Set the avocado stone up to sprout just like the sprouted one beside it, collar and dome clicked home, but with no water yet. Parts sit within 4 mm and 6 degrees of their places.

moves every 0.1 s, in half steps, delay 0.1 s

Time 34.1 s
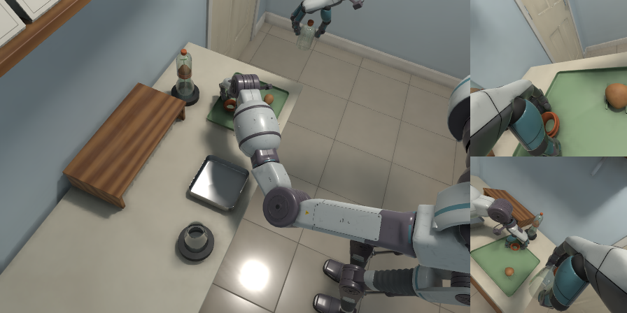C559 R583707515500600500402500518052t522521653i530593654m506593654e722636508 L518776483500600499541499409070t521488653i530397654m506397654e556732349

Lt500497500i500504500m500503500
Lt500495500i500505500m500505500
Li500505500
Lt500496500i500505500m500505500
Lt500496500i500505500m500505500
Lt500496500i500505500m500505500
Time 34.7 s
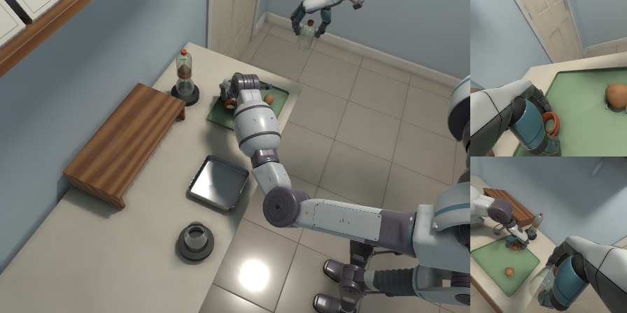C559 R583707515500600500402500518052t522521653i530593654m506593654e722636508 L518776483500600499541499409060t521483653i530403654m506402654e556732348

Lt500496500i500505500m500505500
Lt500496500i500505500m500505500
Lt500495500i500503500m500501500
Lt501481497i500510498m500504499
Lt502468493i500518496m500508497
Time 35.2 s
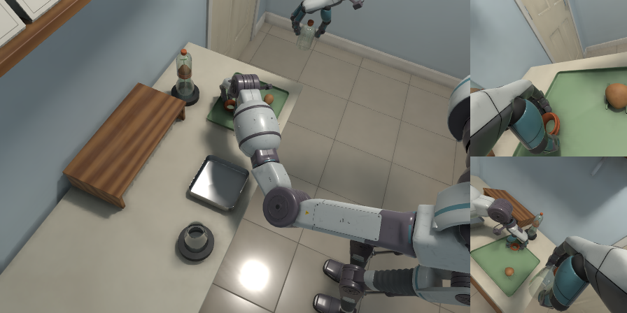C559 R583707515500600500402500518052t522521653i530593654m506593654e722636508 L518776483500600499541499409052t521480653i530408654m506406655e556732348

Lt503465491i500521495m501511497
Lt503465491i499523495m501514497
L499508499t503472493i499520495
hold
Lt503470492i499520494
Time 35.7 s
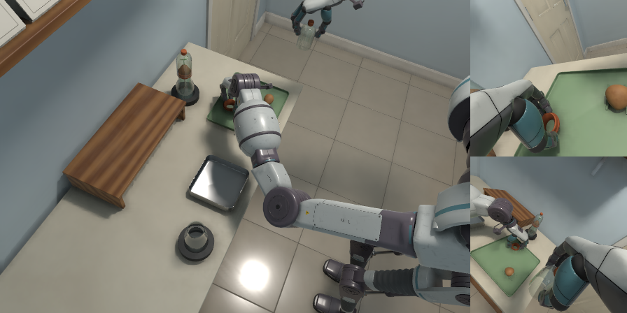C559 R583707515500600500402500518052t522521653i530593654m506593654e722636508 L518775483500600500540500409043t521474653i531412654m505409654e556732348

hold
L500508497
L500504497t503473493i499517496m501510498
L499500499t502474494i499516496
L500496500t502476494m501509498
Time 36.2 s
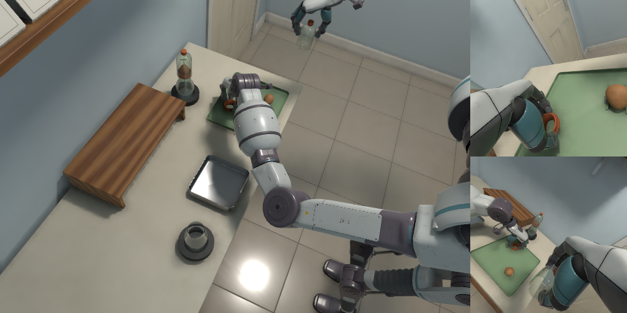C559 R583707515500600500402500518052t522521653i530593654m506593654e722636508 L518775483500600500540500409043t521474653i531412654m506409654e555732348

L501490499t502477495i499516496
L501482499i499515497
L500480500t502478495
L501484501
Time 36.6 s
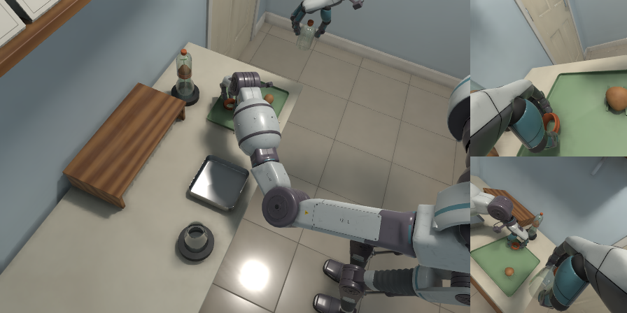C559 R583706515500600500402500518052t522521653i530593654m506593654e722636508 L518771483500600500541500409043t521474653i531412655m506410654e555731348

L501488501
L500490500
Lm500508498
hold
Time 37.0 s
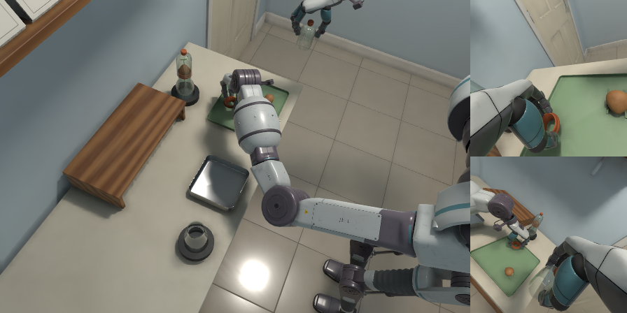C559 R583707515500600500402500518052t522521653i530593654m506593654e722636508 L518770483500600500541499409043t521474653i531412655m506410654e554731349

L500500500
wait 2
L498490493
L496478486
L493466478
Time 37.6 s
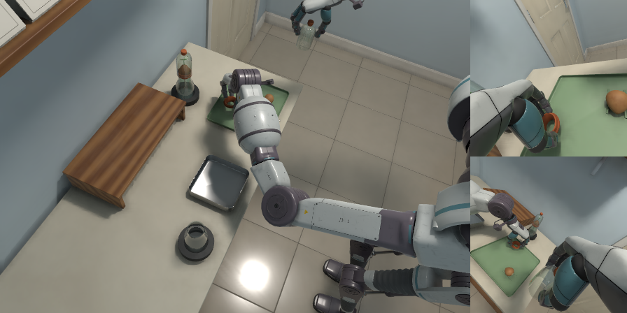C559 R583707515500600500402500518052t522521653i530593654m506593654e722636508 L518768482500600499541499409043t521474653i531412655m505410654e554730347

L494456471
L491444462
L489434455e471484461
L488434450t503479496e469482457
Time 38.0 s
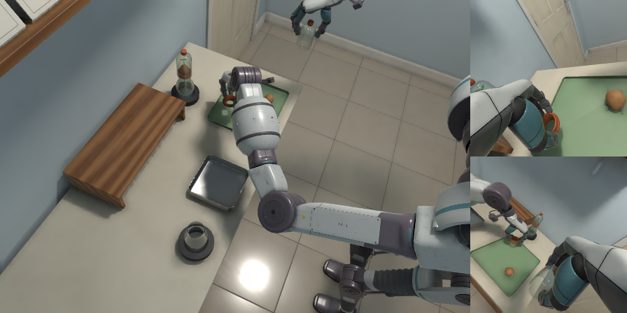C559 R583707515500600500402500518052t522521653i530593654m506593654e722636508 L516758475500600500541500409043t521474653i531412655m505410654e549728341

L488440441499498499500
L486456431499496499500
L487470424500494500500
L486484419499492499500
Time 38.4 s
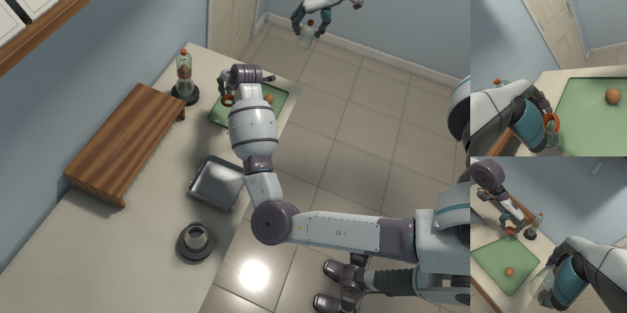C559 R583707515500600500402500518052t522521653i530593654m506593654e722636508 L514747462500600500543500409043t522475653i531412655m505410654e544728329

L488488414499490499500
L488490414499490499500
L488492414499492499500
L486494416499492499500e494504425
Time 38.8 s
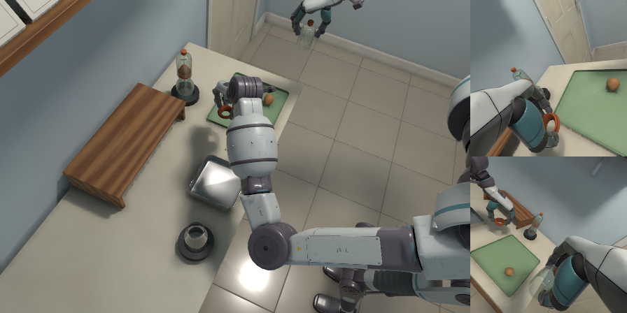C559 R583707515500600500402500518052t522521653i530593654m506593654e722636508 L511744445500600500549500413043t522475653i531412655m505410654e543731314

L485492415499490499500e495500424
L486492413499490499500
L488492414499490499500
L486492416499490499500
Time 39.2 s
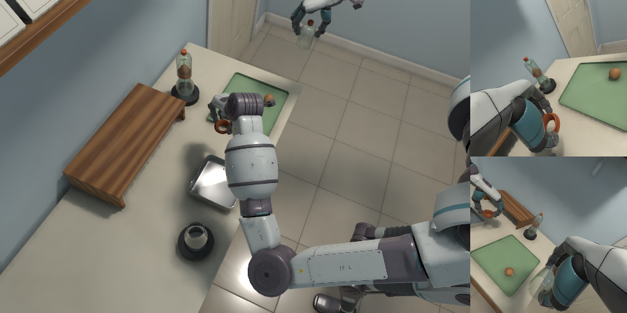C559 R582707515500600500402500518052t522521653i530593654m506593654e722636508 L508742427500600500554500416043t522475653i531412655m505410654e543731298

L488492417499492499500
L486492416499492499500
L486492416499490499500t501478495i498514496m501507498
L485492417500490500500
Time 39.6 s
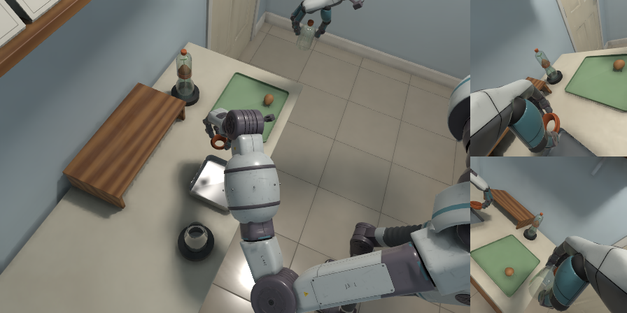C559 R583707515500600500402500518052t522521653i530593654m506593654e722636508 L506741409500600500560500420043t522475653i531412655m505410654e545731283

L486492419500490500500
L488492417499492499500e510484426
L488490417499492499500
L486492416499490499500
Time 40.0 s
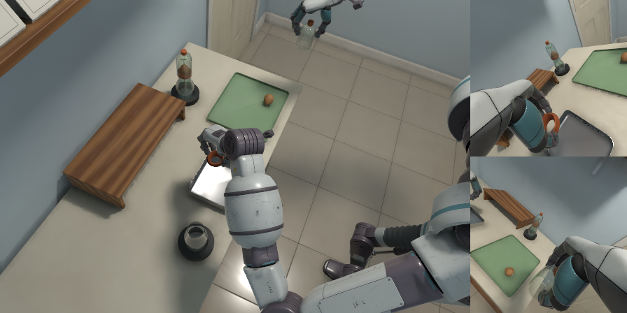C559 R583707515500600500402500518052t522521653i530593654m506593654e722636508 L503739392500600500565500424043t522475653i530412654m505410654e547729267

L486492416499490499500
L486492416499490499500
L486490416500490500500
L488492414500492500500
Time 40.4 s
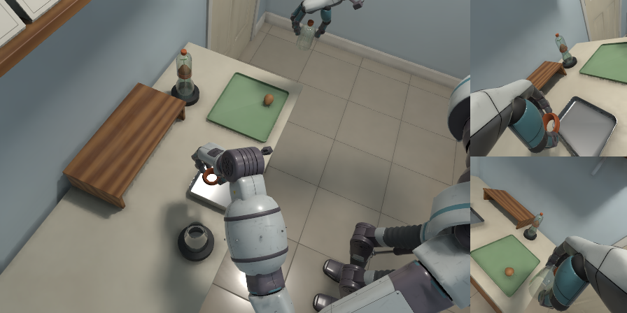C559 R583707515500600500402500518052t522521653i530593654m506593654e722636508 L500737374500600500570500429043t522475653i530412654m505410654e552725251

L486490416499492499500
L482492418499492499500
L477496418500494500500
L474500418500496500500
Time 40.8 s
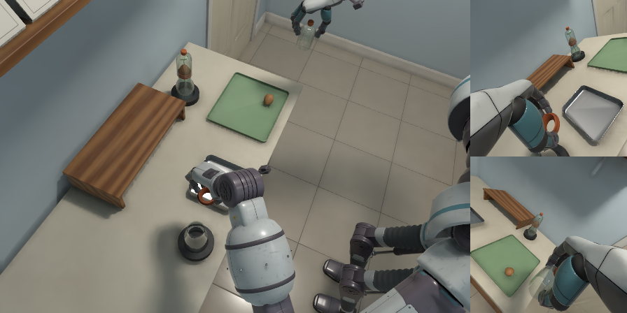C559 R583707515500600500402500518052t522521653i530593654m506593654e722636508 L496735354500600500575500433043t522475653i530412654m505410654e558719236

L471504421
Ri499481497m500489498 L473512434e525466447
L478518449
L487524472
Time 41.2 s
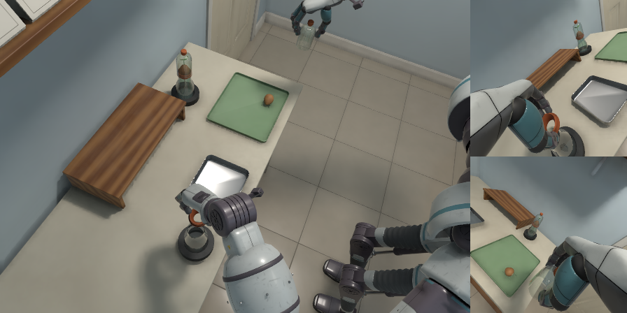C559 R583706515500600500402500518052t522521653i530593655m506594655e722636508 L491737341500600500575500434043t522475653i530412654m505410654e564713225

L497526492t500479496m501508498
L500516500
L500506500
hold
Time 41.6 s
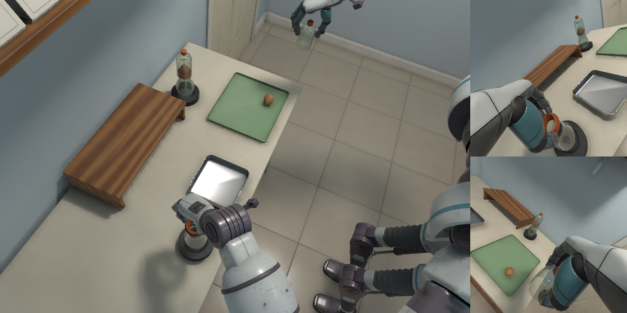C559 R582707515500600500402500518052t522522653i529594655m506594655e722635508 L490741339500600500575500434043t521475653i530412654m505410654e565713224

hold
hold
L501500501497500500500t503478495
hold
L501502501497500503500
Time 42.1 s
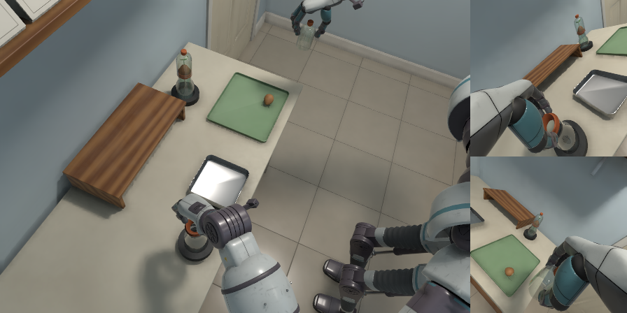C559 R583707515500600500402500518052t522522653i529594655m506594655e722635508 L490741339500600499575499434043t521475653i530412654m505410654e565713224

L501502501496500504500
L501502501495500506500
L503500503493500505500
L503502503493500505500
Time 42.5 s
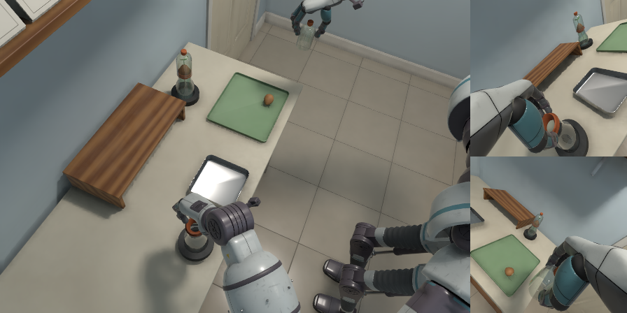C559 R583707515500600500402500518052t522522653i529594655m506594655e722635508 L490742339497600496575500434043t521475653i530412654m505410654e564714225

L503502503493500505500
L501508501493500505500
L501512501496500504500
L501514501
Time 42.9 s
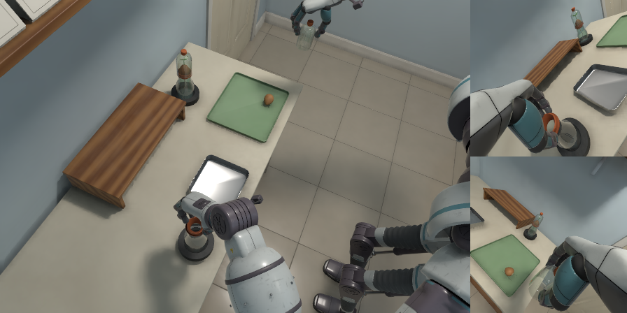C559 R583707515500600500402500518052t522522653i529594655m506594655e722635508 L491743339493599491575499434043t521475653i530412654m505410654e564715226

L501514501
L500512500
L500510500
hold
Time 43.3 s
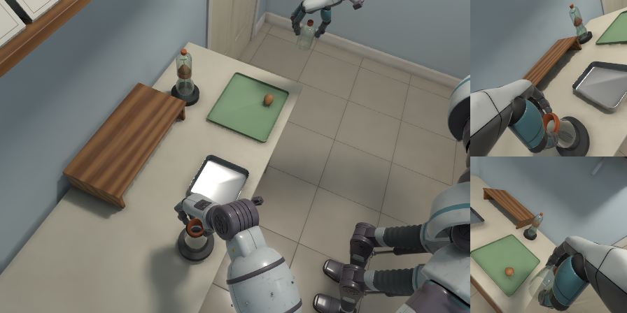C559 R583707515500600500402500518052t522522653i529594655m506594655e722635508 L491745339493599491575500434043t521475653i530412654m505410654e564715226

hold
hold
L500502500t503470492i499519495m501511496
L500504500t503467491i499521494m501512496
L500506500t503465490i500523494m501514496
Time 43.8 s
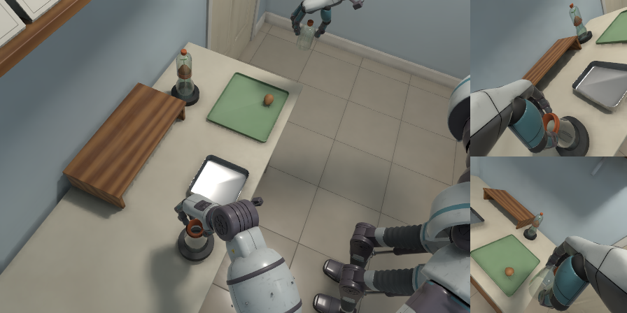C559 R583707515500600500402500518052t522522653i529594655m506594655e722635508 L491746339493599491575500434043t521474653i529412654m505410654e565716226

Rt501530493m501488497 L500508500
hold
hold
L501506501499500499500
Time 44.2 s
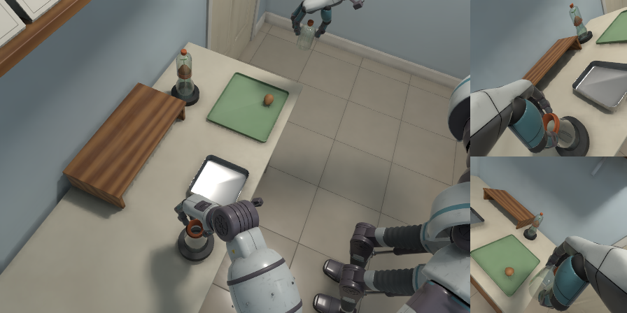C559 R583707515500600500402500518052t521522653i529594655m506594655e722635508 L491746339492599492575500434042t521475653i530413654m505411655e565716226

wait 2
L500508500
L500510500
L500512500
L500514500
L500516500t504464490m501514495
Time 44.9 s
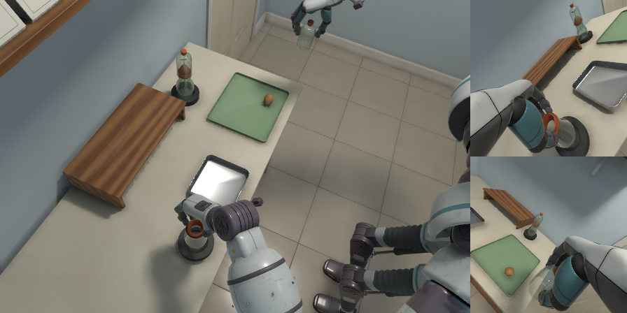C559 R583706515500600500402500518052t521522653i529594655m506594655e722635508 L491746339492599492575500434042t521475653i530413654m505411655e565716226

L500518500
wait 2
L500516500
L500512500
L500508500
L500504500
L500498500
